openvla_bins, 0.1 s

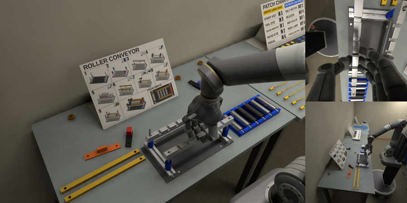R 176 120 903, -2 72 70, -55 -59 60, 11, tips 0 -21 175, 30 14 178, 0 14 178, -30 14 178. Base. Camera 1635, -1 -74 -67

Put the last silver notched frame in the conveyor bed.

128 131 130 128 128 128 0 128 128 128 128 128 128 128 128 128 128 128 128 128 128 128
